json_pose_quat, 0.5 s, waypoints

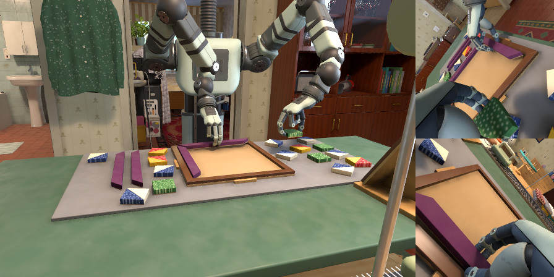R 376 -19 37, 1 3 -100, 100 10 1, 20, tips 13 23 105, 20 55 106, 5 55 105, -9 36 47. L 454 210 86, 0 0 -100, -11 99 0, 45, tips 12 -10 105, 20 -67 105, 5 -67 105, -8 -36 47. Base. Camera 1229 -172 297, -95 14 -28, 14 99 1
{"right": {"position": [0.376, -0.019, 0.037], "rotation": [0.006, -0.672, -0.741, -0.015], "gripper": 0.020, "thumb": [0.013, 0.023, 0.105], "index": [0.020, 0.055, 0.106], "middle": [0.005, 0.055, 0.105], "ring": [-0.009, 0.036, 0.047]}, "left": {"position": [0.454, 0.210, 0.086], "rotation": [0.002, 0.057, -0.998, 0.000], "gripper": 0.045, "thumb": [0.012, -0.010, 0.105], "index": [0.020, -0.067, 0.105], "middle": [0.005, -0.067, 0.105], "ring": [-0.008, -0.036, 0.047]}, "base": [0.000, 0.000, 0.000]}

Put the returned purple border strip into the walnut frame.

{"right": {"position": [0.376, -0.019, 0.034], "rotation": [-0.009, -0.668, -0.744, -0.004], "gripper": 0.005, "thumb": [0.015, 0.040, 0.099], "index": [0.019, 0.046, 0.103], "middle": [0.005, 0.047, 0.102]}, "left": {"position": [0.454, 0.211, 0.086], "gripper": 0.030, "thumb": [0.015, -0.028, 0.102], "index": [0.018, -0.057, 0.103], "middle": [0.006, -0.059, 0.104]}}
